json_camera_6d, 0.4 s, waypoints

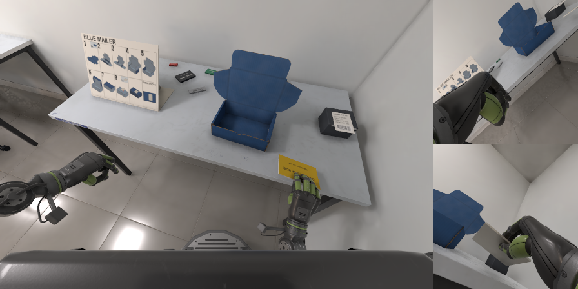R 283 118 584, 29 -67 68, 5 -70 -71, 0, tips 17 40 124, 23 55 126, 4 53 124, -12 51 122, -27 50 109. L -337 89 548, 18 29 94, -49 85 -18, 0, tips 21 -44 80, 17 -48 124, 6 -44 75, -10 -40 67, -22 -39 60. Base. Head 0 55. Camera 1418, 0 -57 -82
{"right": {"position": [0.283, 0.118, 0.584], "rotation": [-0.956, -0.240, 0.170, 0.051, -0.703, -0.709], "gripper": 0.000, "thumb": [0.017, 0.040, 0.124], "index": [0.023, 0.055, 0.126], "middle": [0.004, 0.053, 0.124], "ring": [-0.012, 0.051, 0.122], "little": [-0.027, 0.050, 0.109]}, "left": {"position": [-0.337, 0.089, 0.548], "rotation": [0.854, 0.428, -0.295, -0.489, 0.854, -0.176], "gripper": 0.000, "thumb": [0.021, -0.044, 0.080], "index": [0.017, -0.048, 0.124], "middle": [0.006, -0.044, 0.075], "ring": [-0.010, -0.040, 0.067], "little": [-0.022, -0.039, 0.060]}, "base": [0.000, 0.000, 0.000], "head": [0.000, 0.961]}

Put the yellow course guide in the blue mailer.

{"right": {"position": [0.279, 0.087, 0.570], "rotation": [-0.956, -0.238, 0.172, 0.074, -0.763, -0.642], "gripper": 0.000, "thumb": [0.014, 0.067, 0.110], "index": [0.020, 0.035, 0.116], "middle": [0.004, 0.048, 0.122], "ring": [-0.012, 0.048, 0.120], "little": [-0.027, 0.050, 0.109]}, "left": {"position": [-0.337, 0.089, 0.548], "rotation": [0.854, 0.428, -0.295, -0.489, 0.854, -0.176], "gripper": 0.000, "thumb": [0.021, -0.044, 0.081], "index": [0.017, -0.048, 0.124], "middle": [0.006, -0.044, 0.075], "ring": [-0.010, -0.040, 0.067], "little": [-0.022, -0.039, 0.060]}, "base": [0.000, 0.000, 0.000], "head": [0.001, 0.961]}
